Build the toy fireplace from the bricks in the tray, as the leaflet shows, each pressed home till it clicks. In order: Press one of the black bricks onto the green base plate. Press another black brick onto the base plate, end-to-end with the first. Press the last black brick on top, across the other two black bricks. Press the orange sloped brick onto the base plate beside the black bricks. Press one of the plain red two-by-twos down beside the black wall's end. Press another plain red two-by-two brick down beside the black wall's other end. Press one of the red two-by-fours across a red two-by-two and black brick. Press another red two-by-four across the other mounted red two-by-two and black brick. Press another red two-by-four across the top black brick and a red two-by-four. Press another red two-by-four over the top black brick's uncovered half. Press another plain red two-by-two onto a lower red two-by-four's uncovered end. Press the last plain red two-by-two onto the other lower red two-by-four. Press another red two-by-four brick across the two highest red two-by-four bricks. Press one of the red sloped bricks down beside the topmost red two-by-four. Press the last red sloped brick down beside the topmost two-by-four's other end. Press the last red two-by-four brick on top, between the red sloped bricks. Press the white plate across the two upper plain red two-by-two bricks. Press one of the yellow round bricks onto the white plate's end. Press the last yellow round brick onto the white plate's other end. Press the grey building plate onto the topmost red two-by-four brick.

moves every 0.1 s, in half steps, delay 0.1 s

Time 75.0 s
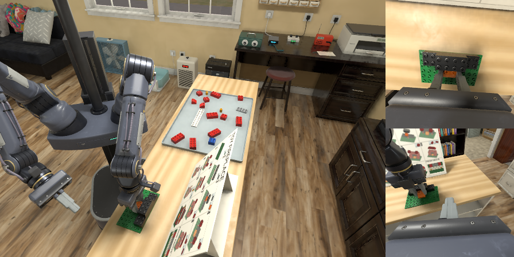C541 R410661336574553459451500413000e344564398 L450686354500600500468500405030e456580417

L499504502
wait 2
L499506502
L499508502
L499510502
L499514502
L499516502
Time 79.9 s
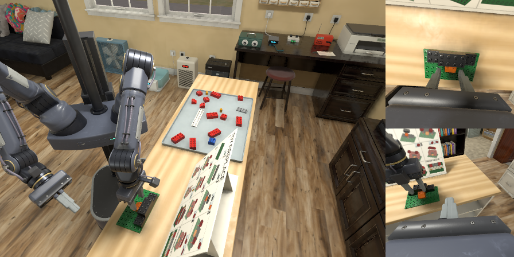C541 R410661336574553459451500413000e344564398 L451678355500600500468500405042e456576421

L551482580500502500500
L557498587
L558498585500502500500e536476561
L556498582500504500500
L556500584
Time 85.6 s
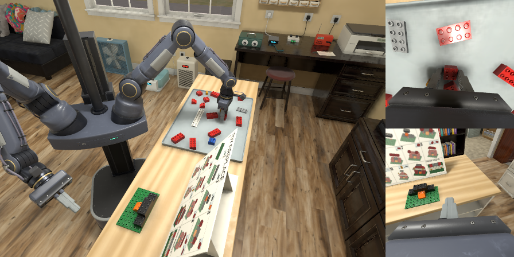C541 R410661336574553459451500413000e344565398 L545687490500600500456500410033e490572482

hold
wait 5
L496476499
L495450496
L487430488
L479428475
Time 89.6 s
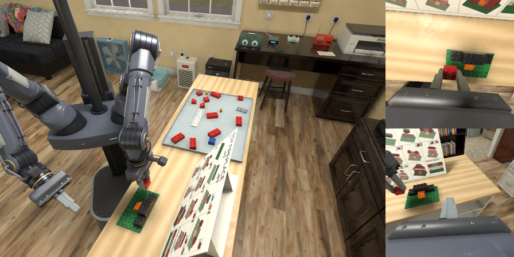C541 R410661336574553459451500413000e344564398 L454673368500600500468500405030e459568431

L501548498
L501534502
L499514502500500500500
L499504502
L499498502
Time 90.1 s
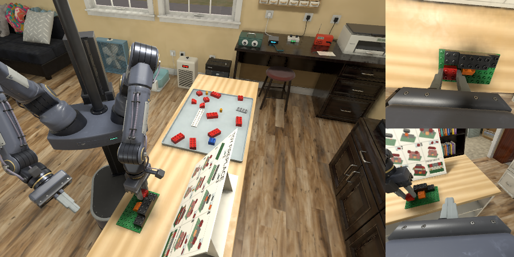C541 R410661336574553459451500413000e344564398 L453684366500600500468500405030e459574424

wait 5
L501498502
hold
hold
hold
L502502501
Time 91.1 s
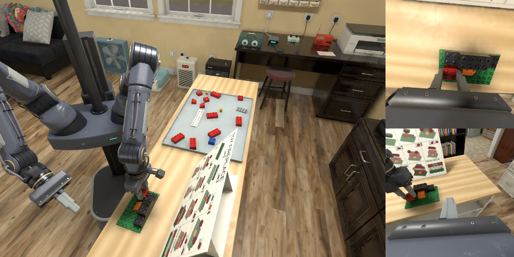C541 R410661336574553459451500413000e344564398 L453684366500600500468500405030e459574425

L505504497
L505504497
L502504501
hold
hold
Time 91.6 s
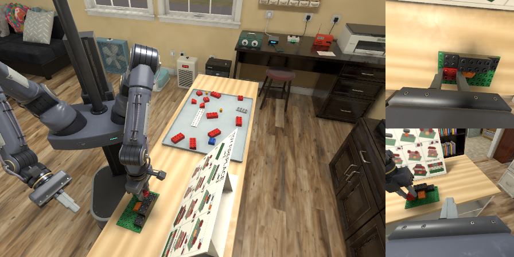C541 R410661336574553459451500413000e344564398 L454685365500600500468500405030e460575424

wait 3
L499500502
L499502502
L499504502
L499504502
hold
hold
L498506501
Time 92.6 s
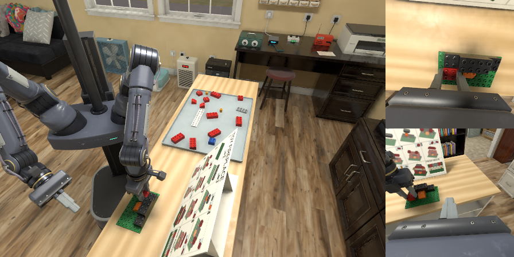C541 R410661336574553459451500413000e344564398 L454686365500600500468500405030e460575423

L498508501
L498510501
L498512501
L498512501
L498512501
L498516501
L498518501
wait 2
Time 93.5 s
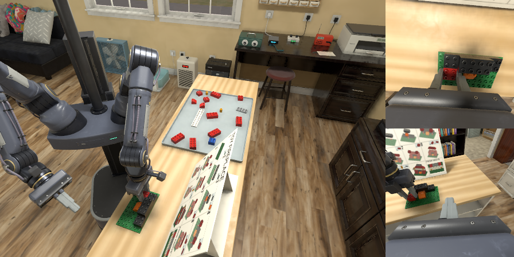C541 R410661336574553459451500413000e344565398 L454687365500600500468500405030e460576423

L499514502
L499508502
L499504502
L499500502
L499496502
L499494502
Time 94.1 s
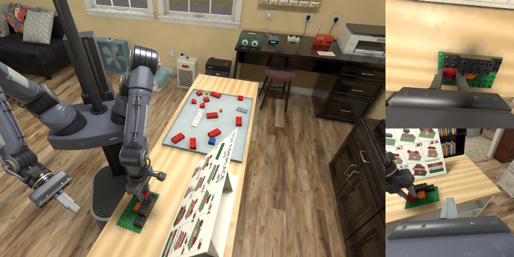C541 R410661336574553459451500413000e344565398 L454687365500600500468500405030e460575423

hold
hold
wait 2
L498500501
hold
hold
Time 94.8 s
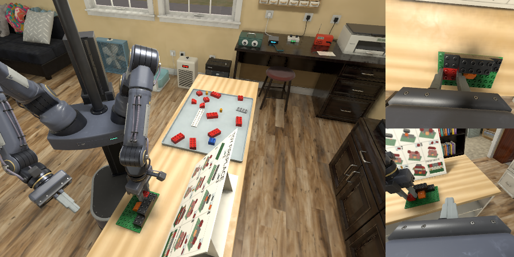C541 R410661336574553459451500413000e344564398 L454687365500600500468500405030e460575423

hold
L499498502500500500514
L499498502500500500506
hold
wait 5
L499476504
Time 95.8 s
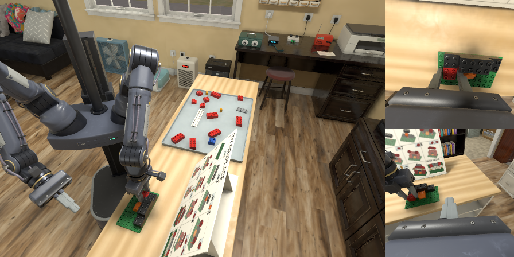C541 R410661336574553459451500413000e344564398 L454687365500600500468500405036e460575423

L500450506
L504432520500498500500
L511430531500496500500
L509456524
L503484509
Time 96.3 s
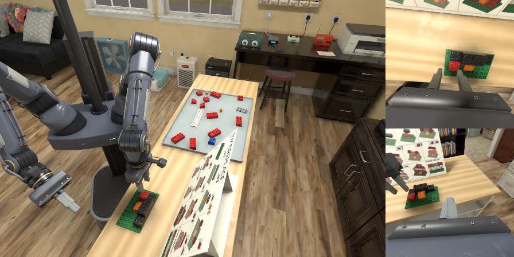C541 R410661336574553459452500413000e344564398 L455673369500600500470500405036e460568431

hold
hold
L514498542500496500506
L529498582500490500500
L535498597498488499500
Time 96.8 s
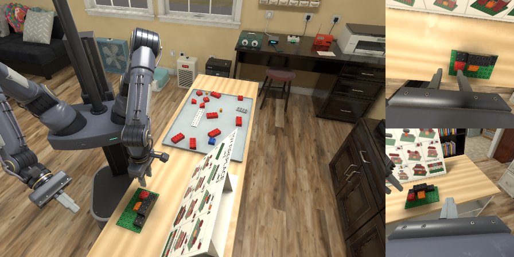C541 R410661336574553459452500413000e344564398 L458672375500600500472500404036e460565435

L536500595500490500500
L539500591500490500500
L536498586500490500500
L538498589502490501500
L538498593502488501500
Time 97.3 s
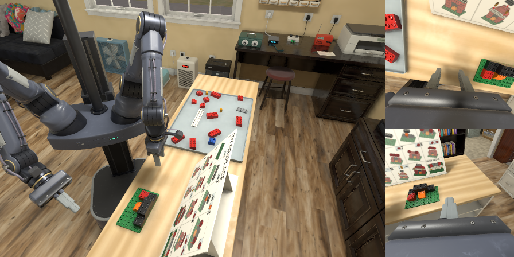C541 R410661336574553459452500413000e344564398 L468672400500600499481499402042e463558453

L536498593500488500500
L536498595501490498500
L533500592501490498500
L534502594500490500500
L535502590502490501500
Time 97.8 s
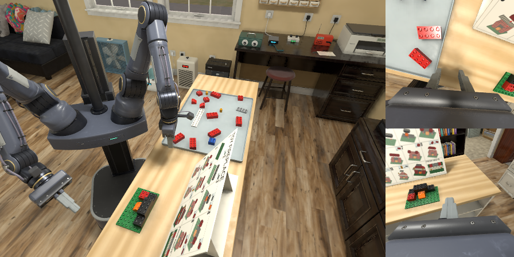C541 R410661336574553459452500413000e344564398 L478672425500600499492499400042e463553472

L536500588502490501500
L538498593500488500500
L538498593501488498500
L536498593502490499500
L536498593502490501500
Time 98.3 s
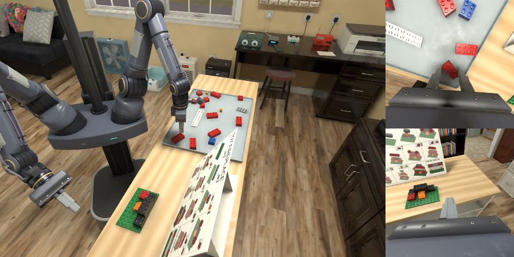C541 R410661336574553459452500413000e344565398 L488672450500600499502499400042e458551486

L538498593500490500500
L540498594501490498500
L538498593502490499500
L536498593502488501500
L536498595500488500500
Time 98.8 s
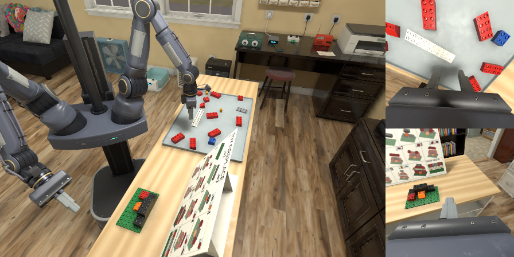C541 R410661336574553459451500413000e344565398 L499672476500600500512500401042e454550490

L534500592501490498500
L534500594501490498500
L534500594502490501500
L534500594502490501500
L534500594501490498500
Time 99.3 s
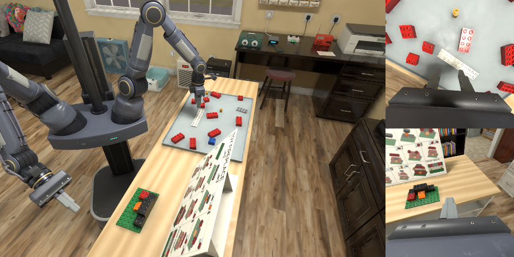C541 R410661336574553459451500413000e344565398 L509672501500600500522500402042e461552485

L534500592501490498500
L535498590500490500500
L534498592500490500500
L534502588500490500500
L526516571501492498500
